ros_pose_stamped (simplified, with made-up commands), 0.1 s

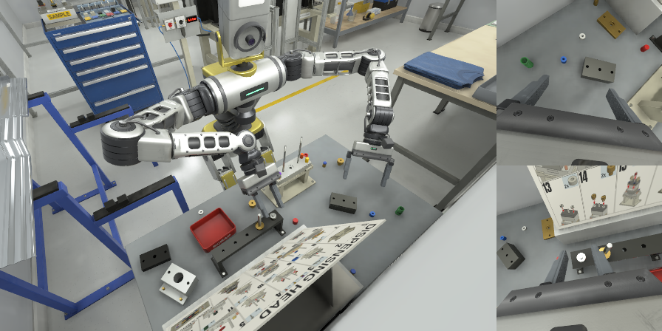R 438 -178 128, 67 -1 -74, -1 -100 0, 44. L 509 158 84, 35 -46 -82, -80 -60 0, 109. Base. Camera 722 -428 714, -58 36 -73, 57 82 -5
right_pose: {position: {x: 0.4380, y: -0.1782, z: 0.1280}, orientation: {x: 0.933, y: -0.005, z: 0.360, w: 0.002}}
right_gripper: {position: 0.0443}
left_pose: {position: {x: 0.5094, y: 0.1582, z: 0.0844}, orientation: {x: 0.854, y: -0.425, z: 0.270, w: 0.134}}
left_gripper: {position: 0.1085}
base: {forward: 0.0000, left: 0.0000, turn_left: 0.000}

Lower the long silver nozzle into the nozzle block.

right_pose: {position: {x: 0.4383, y: -0.1772, z: 0.1083}, orientation: {x: 0.933, y: -0.004, z: 0.360, w: 0.002}}
left_pose: {position: {x: 0.5092, y: 0.1584, z: 0.0842}, orientation: {x: 0.854, y: -0.424, z: 0.270, w: 0.133}}
